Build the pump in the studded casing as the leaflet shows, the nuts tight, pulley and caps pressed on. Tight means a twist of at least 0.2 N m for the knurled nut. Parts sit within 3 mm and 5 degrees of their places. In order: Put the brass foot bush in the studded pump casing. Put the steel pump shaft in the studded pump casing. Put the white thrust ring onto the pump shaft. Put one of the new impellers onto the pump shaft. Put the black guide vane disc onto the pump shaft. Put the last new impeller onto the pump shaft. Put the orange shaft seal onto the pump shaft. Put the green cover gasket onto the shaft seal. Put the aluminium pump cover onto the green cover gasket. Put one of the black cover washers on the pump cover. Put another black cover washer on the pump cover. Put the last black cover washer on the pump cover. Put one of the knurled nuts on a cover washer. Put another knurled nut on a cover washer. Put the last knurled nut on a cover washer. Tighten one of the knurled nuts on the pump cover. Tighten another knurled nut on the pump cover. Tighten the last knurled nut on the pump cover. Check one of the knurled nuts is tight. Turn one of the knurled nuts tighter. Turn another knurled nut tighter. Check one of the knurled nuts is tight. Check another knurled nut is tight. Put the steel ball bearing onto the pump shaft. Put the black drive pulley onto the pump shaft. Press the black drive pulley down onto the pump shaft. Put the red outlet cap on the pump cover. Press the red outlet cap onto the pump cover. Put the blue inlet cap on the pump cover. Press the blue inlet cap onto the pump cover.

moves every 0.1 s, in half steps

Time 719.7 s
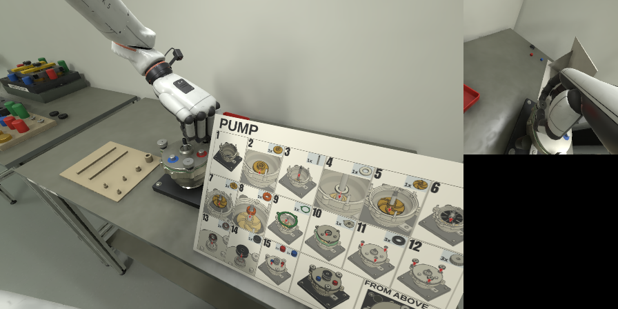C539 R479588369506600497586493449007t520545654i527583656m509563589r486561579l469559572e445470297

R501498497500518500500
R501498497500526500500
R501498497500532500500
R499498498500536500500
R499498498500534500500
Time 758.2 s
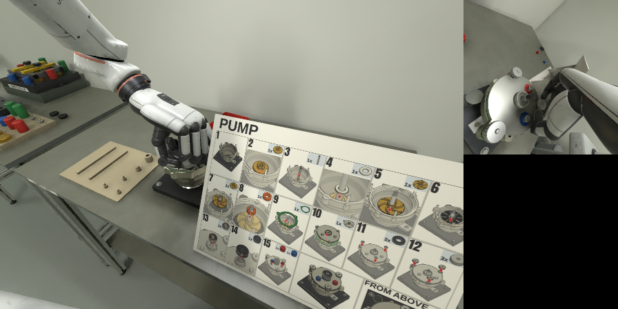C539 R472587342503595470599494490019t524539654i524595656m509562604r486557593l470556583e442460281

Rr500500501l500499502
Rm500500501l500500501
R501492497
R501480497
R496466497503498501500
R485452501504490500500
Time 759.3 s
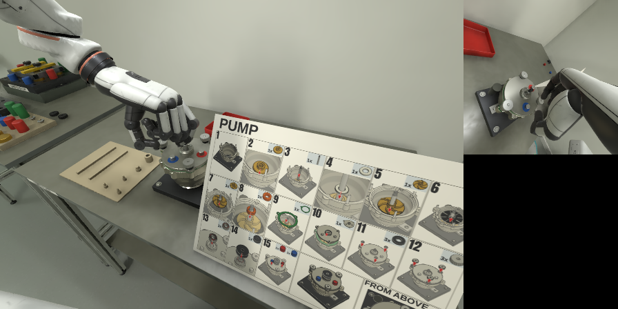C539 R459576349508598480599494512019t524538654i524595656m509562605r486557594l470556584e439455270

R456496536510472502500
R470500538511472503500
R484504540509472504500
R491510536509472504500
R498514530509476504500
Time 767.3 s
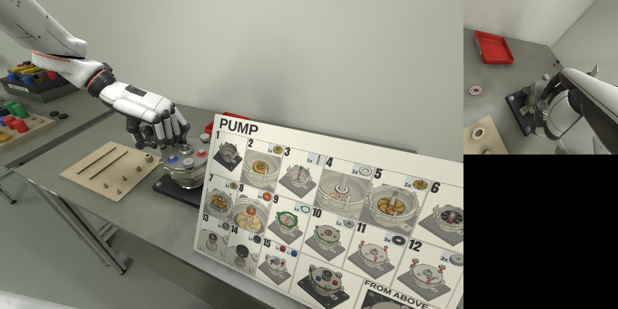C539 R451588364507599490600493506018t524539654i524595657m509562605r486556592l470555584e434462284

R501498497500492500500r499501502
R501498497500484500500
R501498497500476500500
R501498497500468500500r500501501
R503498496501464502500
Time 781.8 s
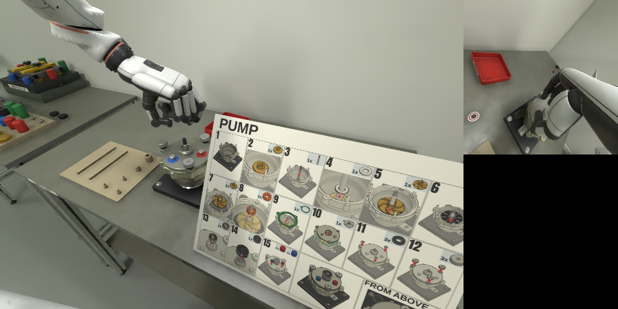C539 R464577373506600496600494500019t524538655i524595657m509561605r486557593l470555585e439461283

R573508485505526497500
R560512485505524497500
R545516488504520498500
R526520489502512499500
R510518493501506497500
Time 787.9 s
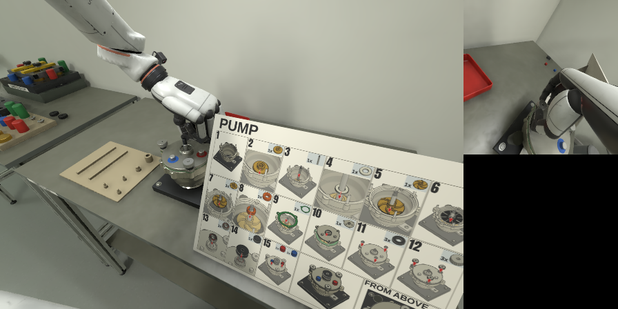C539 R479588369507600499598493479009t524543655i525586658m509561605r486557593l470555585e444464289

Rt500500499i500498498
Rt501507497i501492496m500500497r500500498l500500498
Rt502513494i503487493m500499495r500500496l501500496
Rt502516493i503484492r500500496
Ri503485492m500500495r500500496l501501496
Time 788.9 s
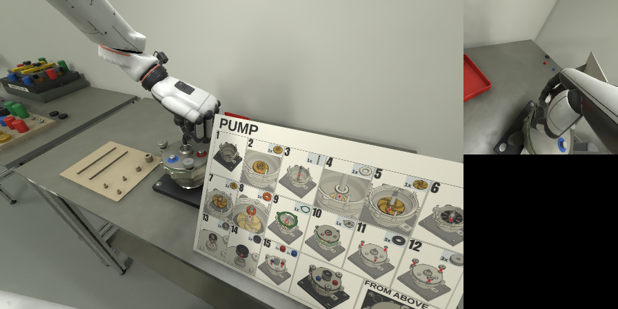C539 R479588369507600499596493475003t524547654i527581656m509561594r486558584l471557576e444465290

R499498498500530500500m500501496r499501496l500501497
R501498497500534500500
R500496496500534500500
R500496496498528501500i503484491m500502498r500502498l499501499
R500498496500522500500
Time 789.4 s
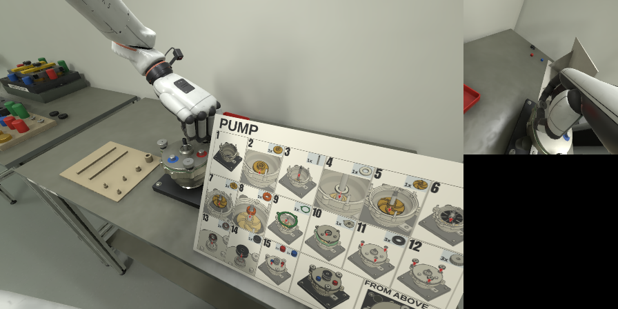C539 R479588370506600497585493448004t521547654i526581656m509563590r485559580l470558573e445470297

R500498496500514500500
hold
Rt501517493i503484492r500501500l501501500
hold
Rt501515493i503486493
Rt500507497i501494497
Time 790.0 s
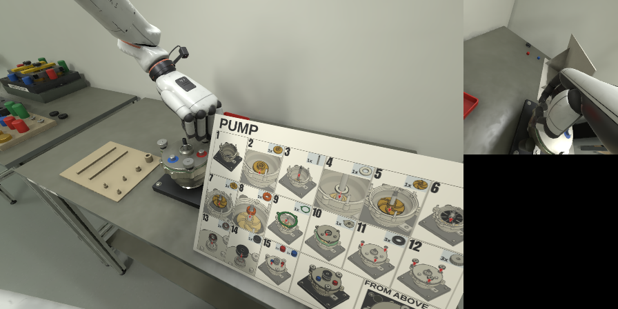C539 R480587370506600496582493443002t526548654i526579655m509564589r486561579l469560572e445471299

Rt500500499i500500499r500499500l499499500
Rt499499500i499501500
Rt499498500i500502500m500500501r500499501l500499501
Rt499497500i500503500
Rt499496500i499505499m500499502
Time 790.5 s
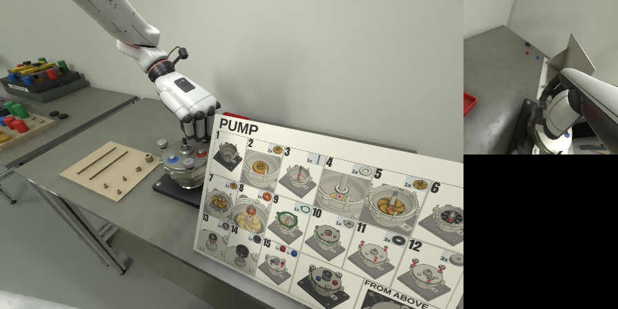C539 R479587369506600496582493443008t527545654i526583656m509564590r486560580l469559573e445471298

Rt498489502i498513499m500499507r500498506l501498505
Rt497489501i498514500m500498510r500497509l501497507
Rt498494500i499509501m500498510r500497509l501497508
Rt499500499i500502501m500500508r500499507l501499506
R501498497500494500500t500504500i500498501m499500505r500500505l501500504
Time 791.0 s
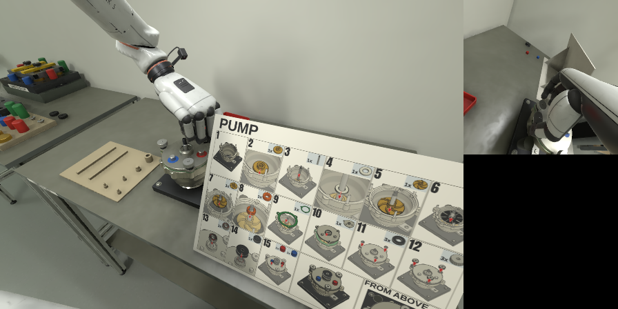C539 R479588369506600496582493443023t524535655i524597656m509561602r486557590l470555582e445471298

R501498497500488500500m499500503r500500503
R500498496500480500500t500502500m500500502
R499498498500470500500r500500501l500500501
R499496498503466501500
R501498497503468501500
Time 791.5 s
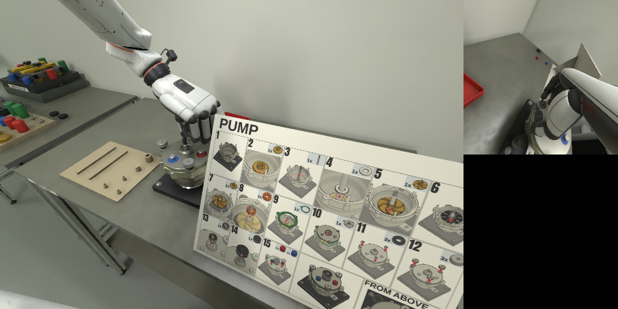C539 R479588369506600498593494463019t524538654i524595657m509562605r486557594l470555585e444467293

R503498496500472500500
R503498496500478500500
R501498497500488500500
hold
hold
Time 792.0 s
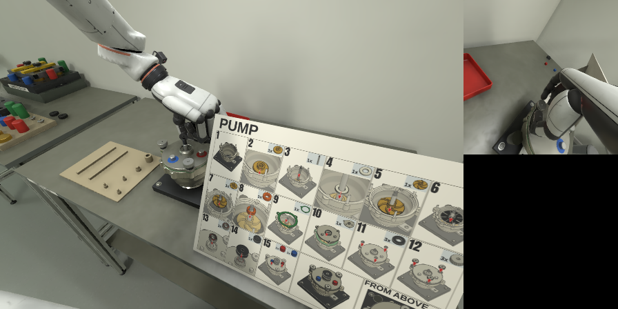C539 R479588369506600498598494479019t524538654i524595657m509562605r486557594l470555585e444464289

R501498497502500499500t500503500i500496500
Rt501504500i501495500
Ri501495500
Rt500503500i501495500
Ri501495500
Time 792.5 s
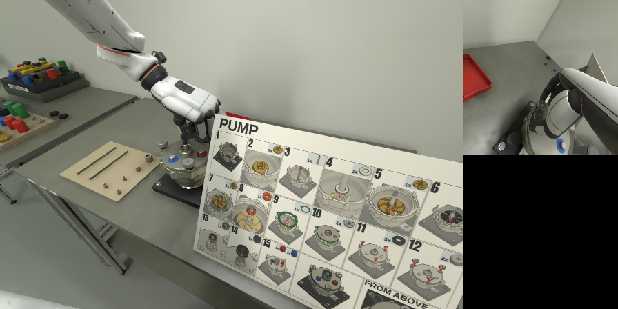C539 R479587369507600499598493479013t525542655i525590657m509562605r486557594l470555585e444464289

Rt499502500i500495500
Rt500497500i500495500
Rt500503499i500496498m500500499r500500499l500500499
Rt501509496i502491495m500500496r500500496l500501497
Rt502515494i503486492m500499495l501501496
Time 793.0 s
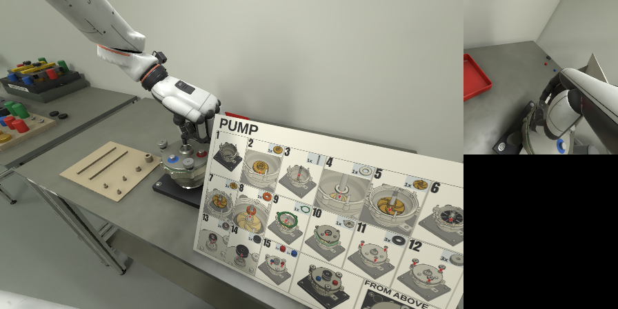C539 R479588369506600499598493479009t524543654i525585656m509562603r486557592l470556583e444464289

Rt502514494m500500495r500500496l501501496
Rt501515495i502485493m500500495r500500496l501501496
Rm500500496r500500496
Rm500500496r500501496l500501497
Ri503485493m500500496r500501496l500501497
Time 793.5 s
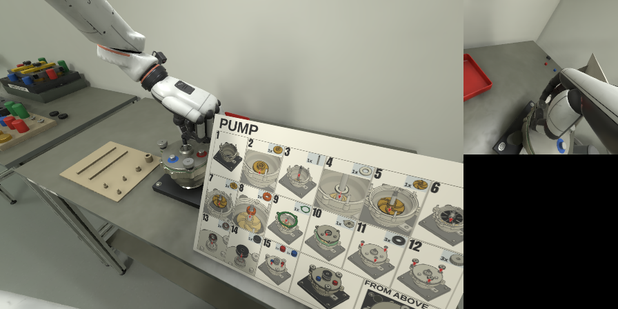C539 R479588369506600499598493479008t524544654i525585656m509562596r486557586l470558577e444464289

hold
Rt502515494m500500496r500501496l500501497
R501498497500502500500
R501498497500508500500m500501497r499501497l500501497
R499498498500516500500
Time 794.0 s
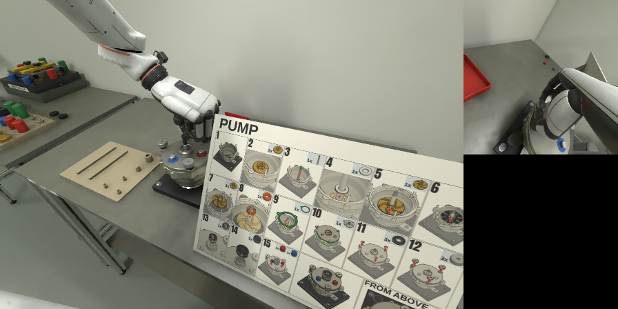C539 R479588369507600499596493474008t524544654i526585657m509562591r486558581l469559573e444465289

R499498498500526500500m500502498r499502499
R499498498500532500500
R499498498500534500500
R498498496500532500500r500502499
R498498496500526500500
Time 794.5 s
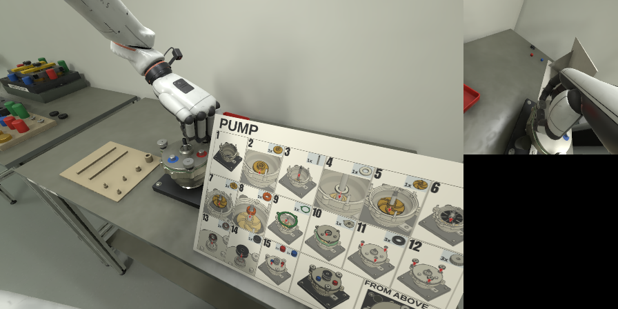C539 R479588369506600497585493448009t521544654i526585657m509564589r486561580l469559572e444469296

R498498496498518501500
hold
R498498496500504500500
Rt508515494
hold
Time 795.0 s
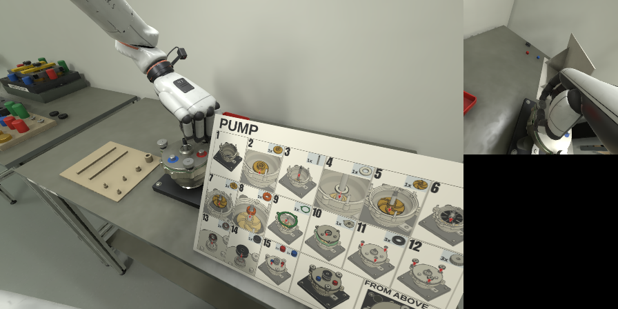C539 R478587369506600496582493444009t520544654i526585657m509564589r486561580l469559572e445471298

hold
R499498498500508500500
R499498498500518500500
R499498498500526500500
R499500498500528500500
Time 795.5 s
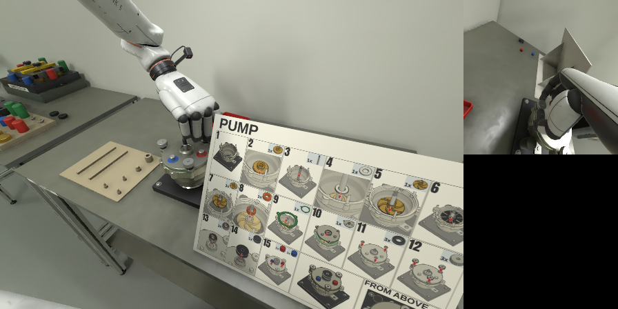C539 R478588369505600495574493433009t521544654i526585657m509564589r486561580l469559572e446473301

R498498496500524500500
R498498496500518500500t509515494i502486493
hold
hold
hold
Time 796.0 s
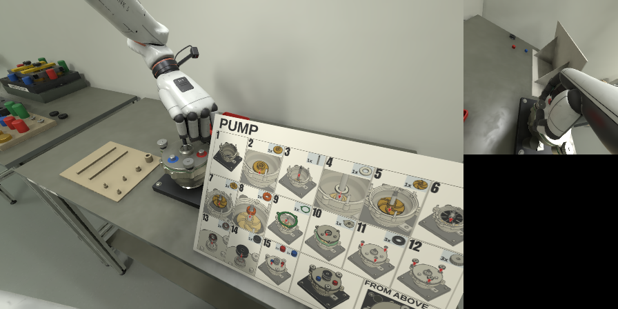C539 R478588369505600495567493426009t522544654i526585657m509564589r486561580l469559572e447475303

hold
R503498501502508499500
R504498503502514499500
R506498504500522500500
R506498504501526502500
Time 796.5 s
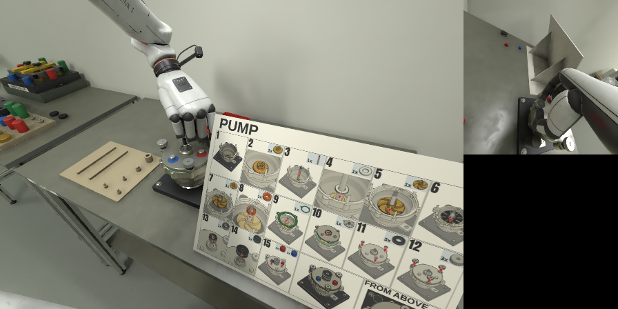C539 R477588369504600495557493418009t523545654i526585657m509564589r486561580l469559572e447477304

R506498504501524502500
R506498504500518500500
hold
R507498501
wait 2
Rt504508497i500493497
Rt500499500i500499500
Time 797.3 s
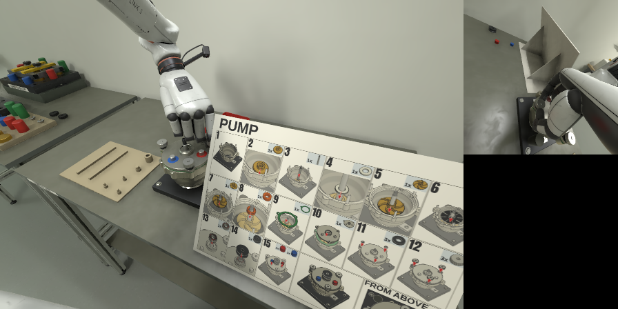C539 R477588369504600494549493413009t522545654i526585657m509564589r486561580l469559572e449479306

Ri500501500
Rt501499500i501501500
Rt501499500i500502500
Rt501498500i500502500
Rt501493500i499508499m500499506r500497504l500498504
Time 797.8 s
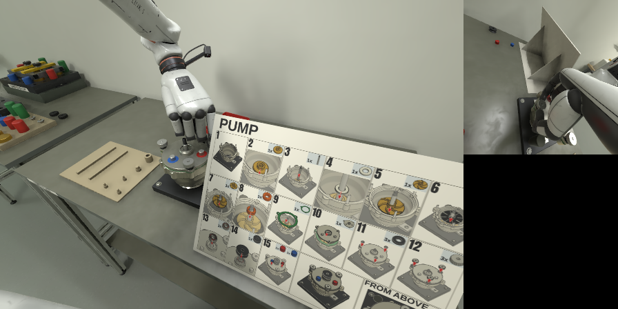C539 R478588369504600494548493413013t522542654i526588657m509564589r486561580l469559572e449479307

Rt501493500m500499508r500496505
Rt501496500m500499508r500497509l501497508
Rt501501500i499501500m499500509r500499505l501498506
Rm499499508r500500504l500500505
Rt501502500r500500503l500500502
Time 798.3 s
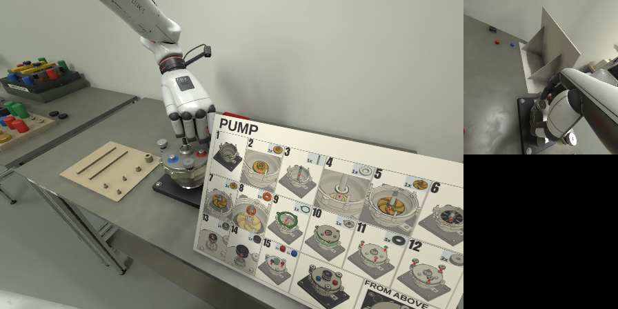C539 R478588369504600494548493413020t523537654i524595656m509562602r486557588l469556581e449479307

Rl500500503
Rm500500502r500500503
Rr500500503
R502490499r500500503l501500501
R503478501
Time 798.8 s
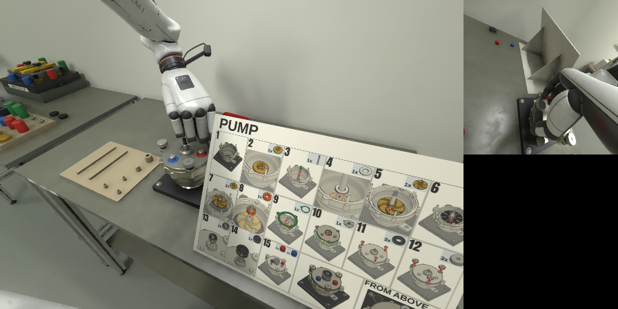C539 R478586369504600494549493413019t524538654i524595656m508561605r486557593l470556584e449479306

R503468505500496500500
R503464510500490500500
R498470519500482500500
R494478528500474500500
R486488534500470500500
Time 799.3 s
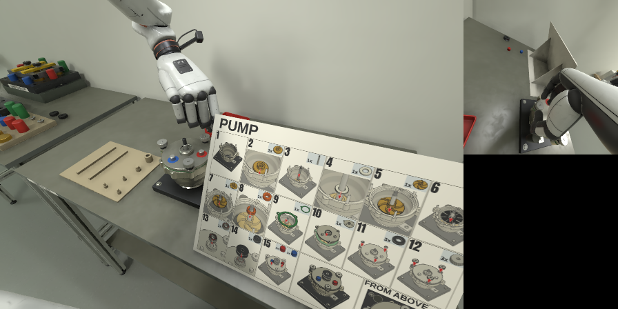C539 R477579375504600495562494422019t524538654i524595656m508561605r486557594l470556584e448478305

R481496532500468500500
R475504531502470499500i500501500
R469506532502470499500
R464508534502470499500
R463510533502470499500
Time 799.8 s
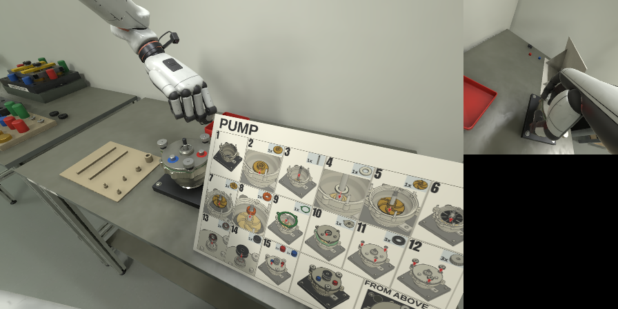C539 R469581385506600496582493443020t524538654i524596656m508562606r486557594l470556584e442479306

R462510531503468501500t500499501
R463512528503470501500
R465512527503470501500t500499500
R469514527502470499500
R471514526500470500500
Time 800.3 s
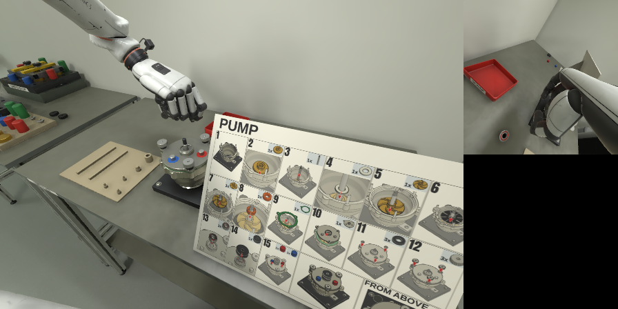C539 R460585394507600498595493470021t524537654i524596656m508562606r486557594l470556584e436480307

R471518526501470502500
R472522524503470501500
R472528519503470501500
R472532519503468501500t500499500i500501500
R474536520503470501500
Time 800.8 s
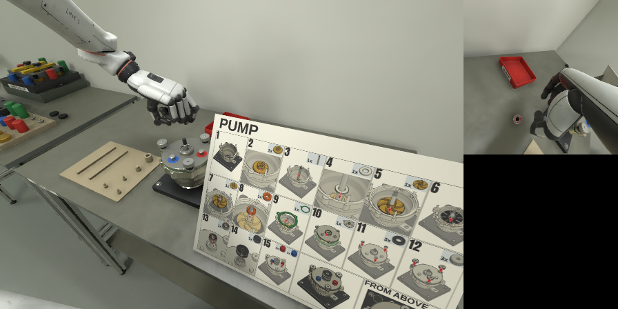C539 R451593401507600499600493499021t524537654i524597657m508562606r486557594l470556584e432481307

R478540518501470502500
R481544516501470502500
R487550509503474501500
R491554505503482501500
R496550502503488501500
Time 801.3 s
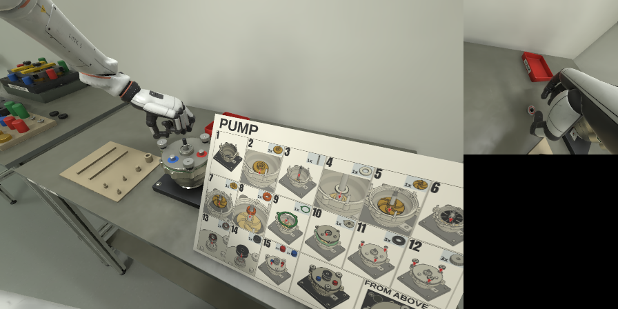C539 R447607405507600501597493522022t524536654i524597657m508562606r486557594l470556584e430484309

R500538500503492501500
R501524497501494502500
R501508497
hold
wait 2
R504500498
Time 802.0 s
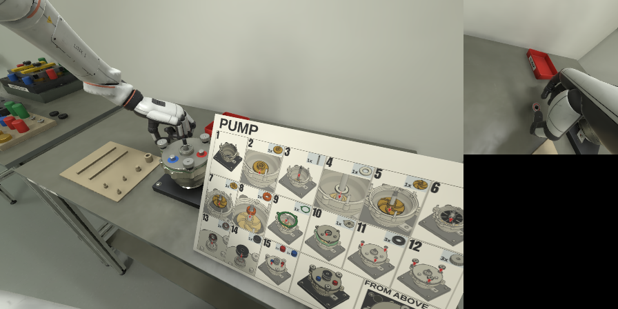C539 R447611405506600501596494526022t524536654i524597657m508562606r486557594l470556584e430486311

R504504498
R501508497
R499510498
R499512498
R502514499
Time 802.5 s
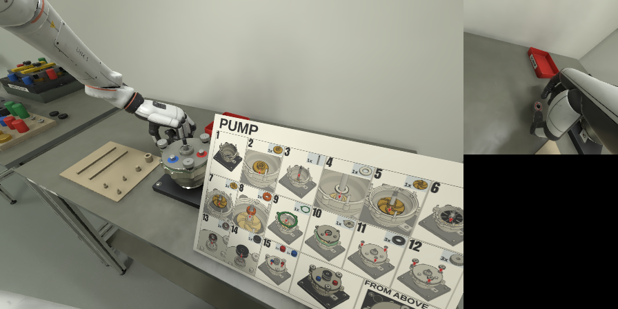C539 R447614405506600501596494526022t524536654i524597657m508562606r486557594l470556584e429487312

R502512499
R501510497
R501508497
R501506497
hold
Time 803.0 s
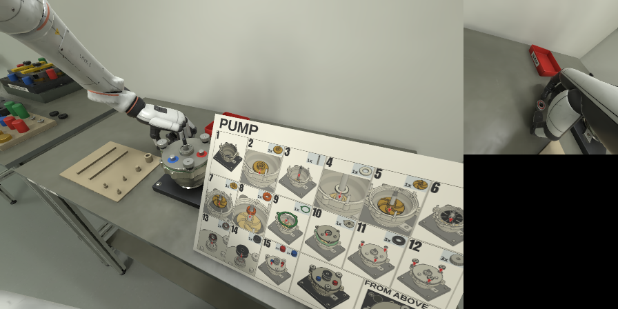C539 R446617405506600501596494526022t524536654i524597657m508562606r486557594l470556584e429489313

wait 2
Rt500506500i500495500
hold
Ri500495500
Ri500495500
Ri500495500
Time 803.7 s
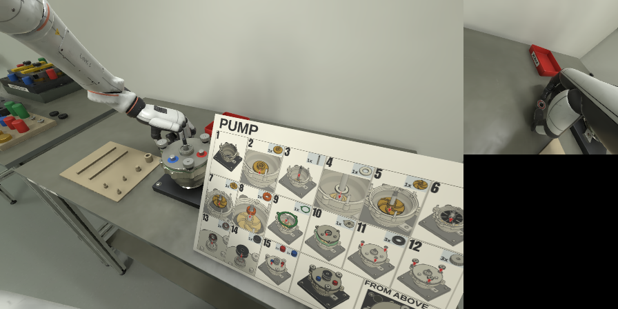C539 R446617405506600502596494526013t524542654i524592657m509561605r486557594l470556584e429489313

Rt500501500i501495500
Rt500502500i500499499
Rt500500499i500498499
Rt501503498i501495497m500500497r500500497l500500498
Rt501506497i502491496m500499495r500500496l500500496
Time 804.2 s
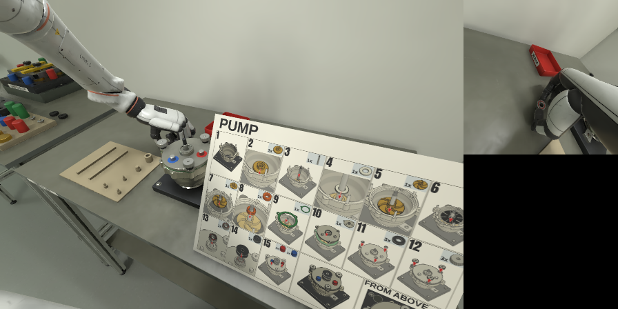C539 R446617405506600501596494526012t524543654i525589657m509561605r486557593l470556584e429489313

Rt501507497r500500496l501500496
Rt501508497i501492497m500500495r500500496l501501496
Rm501500495r500500496l501501496
Rt501508498r500501496
R504496498m500500496r500501496l500501497
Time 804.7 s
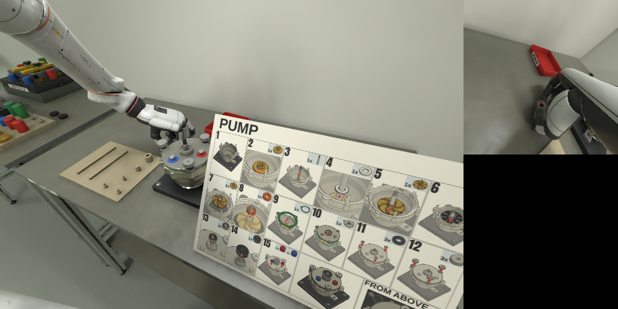C539 R446617405506600501596494526010t525544653i525587656m509561597r486557586l470557577e429489313

R504492498m500500496r500501496l500501497
R501490497
R501488497m500501496r499501496l500501497
R501484497
R501480497
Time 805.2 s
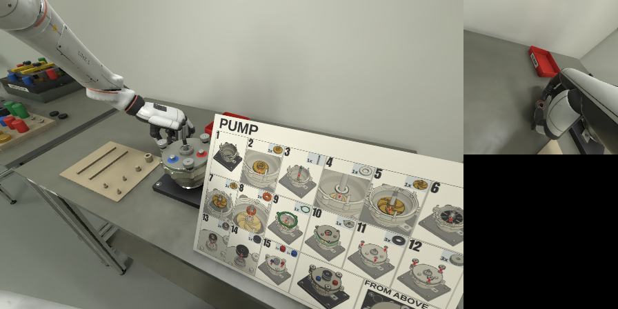C539 R447615405506600502596494526010t525543654i525587656m509562591r486558581l469559573e429488312

R501478497m500502498r500502498l500501499
R502478499
R502482499
hold
hold
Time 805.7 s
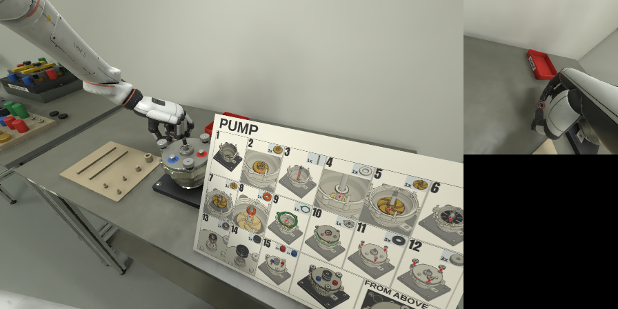C539 R447611405506600502596494526011t525543654i525587656m509564589r486560579l469560572e430486311

hold
R504486498
R503472496
R504456494
R504448491
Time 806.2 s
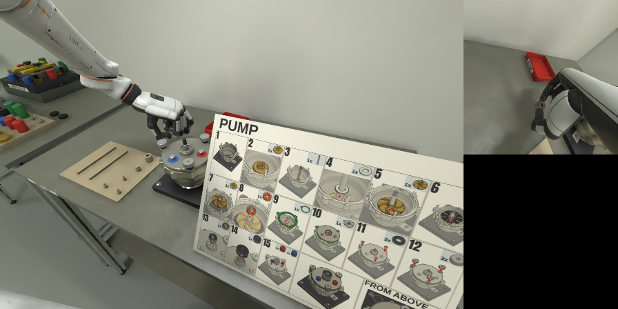C539 R447605405506600502596494526011t525543654i525587656m509564589r486560579l469560572e430483308

R504440487
R509434482
R516430474
R523432466
R526438459
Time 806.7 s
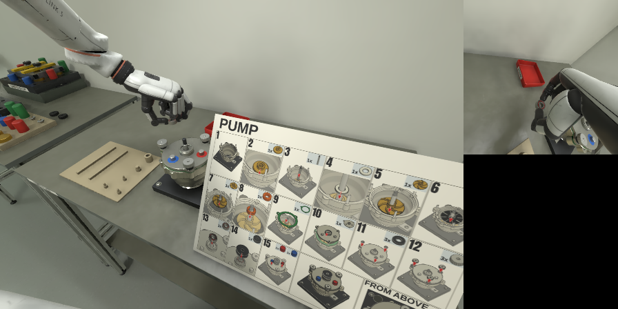C539 R450588399506600502596494526011t525543654i525587656m509564589r486560579l469560572e433472298

R527444452
R525456449
R524464447
R526468442
R529470438
